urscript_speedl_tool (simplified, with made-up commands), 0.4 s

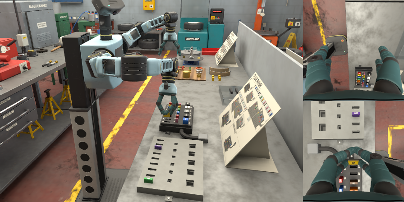R 63 494 993, -9 90 -43, -98 0 19, 0, tips 19 -2 130, 19 6 132, -19 19 131, -19 -20 130. L 116 345 1553, 0 100 0, 98 0 -19, 112, tips 19 66 131, 19 -66 131, -19 -66 131, -19 66 131. Base. Camera 1473, 0 40 92, 100 1 0

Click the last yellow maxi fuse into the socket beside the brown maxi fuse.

right: speedl(in_tool([-0.108, 0.000, 0.013, 0.00, 0.00, 0.00]), a=5)
right: rq_move(255)
right: set_thumb([0.000, 0.000, 0.000])
right: set_index([0.000, 0.000, 0.000])
right: set_middle([0.000, 0.000, 0.000])
right: set_ring([0.000, 0.000, 0.000])
left: speedl(in_tool([0.002, 0.000, 0.001, 0.00, 0.00, 0.00]), a=5)
left: rq_move(0)
left: set_thumb([0.000, 0.000, 0.000])
left: set_index([0.000, 0.000, 0.000])
left: set_middle([0.000, 0.000, 0.000])
left: set_ring([0.000, 0.000, 0.000])
set_base([0.000, 0.000, 0.000])
